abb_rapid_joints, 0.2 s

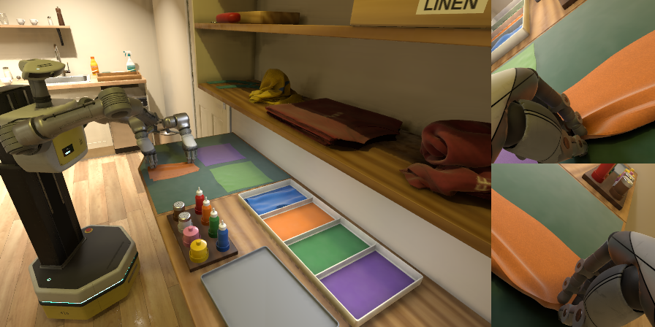R joints 113 13 -101 94 -87 92 -27, 472 69 34, 0 0 -100, 58 -82 0, 0, tips 17 43 133, 26 57 135, 7 58 133, -11 47 60. L joints 45 48 -35 112 68 -74 3, 645 164 16, 0 0 -100, -58 82 0, 0, tips 18 -46 135, 25 -60 135, 7 -58 135, -11 -45 61. Torso joints 579. Base. Camera 982 -1160 699, -2 89 -46, 100 3 2
T_ROB_R: MoveAbsJ [113.1,12.9,-101.0,93.6,-86.9,92.2,-27.2], vmax, fine, tool0;
T_ROB_R: g_MoveTo 0.0;
T_ROB_R: Set_thumb [17.3,42.5,133.4];
T_ROB_R: Set_index [26.0,57.4,134.9];
T_ROB_R: Set_middle [6.6,57.8,133.4];
T_ROB_R: Set_ring [-11.1,46.7,59.9];
T_ROB_L: MoveAbsJ [45.1,47.5,-35.1,111.8,67.6,-73.9,2.9], vmax, fine, tool0;
T_ROB_L: g_MoveTo 0.0;
T_ROB_L: Set_thumb [17.7,-45.8,134.8];
T_ROB_L: Set_index [25.2,-60.5,134.5];
T_ROB_L: Set_middle [6.7,-57.6,135.1];
T_ROB_L: Set_ring [-10.6,-45.1,61.2];
Set_torso [578.5];
Set_base [0.0,0.0,0.0];

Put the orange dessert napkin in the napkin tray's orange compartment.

T_ROB_R: MoveAbsJ [112.5,12.5,-101.5,93.6,-87.5,91.7,-26.7], vmax, fine, tool0;
T_ROB_R: Set_thumb [18.3,57.7,127.6];
T_ROB_R: Set_index [24.1,50.1,132.0];
T_ROB_R: Set_middle [6.2,53.2,131.4];
T_ROB_R: Set_ring [-11.1,46.7,59.8];
T_ROB_L: MoveAbsJ [45.1,48.0,-34.7,112.2,68.1,-74.1,2.9], vmax, fine, tool0;
T_ROB_L: Set_thumb [19.5,-64.9,127.0];
T_ROB_L: Set_index [24.1,-54.0,132.2];
T_ROB_L: Set_middle [5.8,-49.6,131.4];
T_ROB_L: Set_ring [-10.6,-47.1,60.2];
Set_base [-0.1,0.0,0.0];
